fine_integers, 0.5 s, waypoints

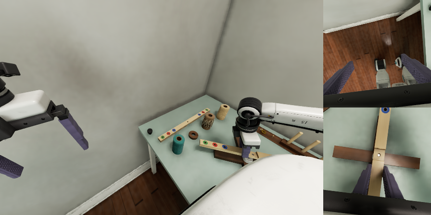R 180 -508 87, -24 -24 -94, -70 71 0, 30. L 399 130 297, 0 0 -100, 0 -100 0, 128. Base. Head -30 39. Camera 144 -43 566, 67 -39 -63, -50 -87 0
17968,-50796,8663,10696,-26036,1903,2953,39851,13027,29655,31411,0,-6,12800,0,0,0,-5211,6838

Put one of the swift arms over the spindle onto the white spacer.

17942,-50827,8448,10680,-26022,1903,42,39848,13034,29656,31410,0,-6,12800,-2,5,1,-5205,6839
